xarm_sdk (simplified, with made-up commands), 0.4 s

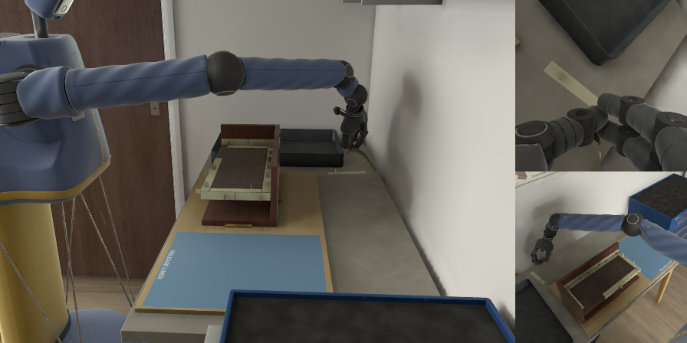R 1050 270 130, 7 58 -81, 68 57 46, 0, tips 0 -5 176, 15 6 177, -15 6 177. Base. Camera 816 -1462 649, -6 94 -34, 100 7 0
arm.set_servo_cartesian([1050.1, 270.1, 130.0, 150.3, -20.5, 141.0])
arm.set_gripper_position(0)
arm.move_thumb(0.0, -4.6, 175.9)
arm.move_index(15.2, 5.8, 177.1)
arm.move_middle(-15.2, 6.3, 177.4)
base.move(0.0, 0.0, 0.0)

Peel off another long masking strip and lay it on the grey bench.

arm.set_servo_cartesian([1019.8, 270.2, 75.8, 150.0, -20.2, 141.0])
arm.move_thumb(0.0, -3.1, 175.4)
arm.move_index(15.2, 4.3, 176.6)
arm.move_middle(-15.2, 2.8, 176.0)
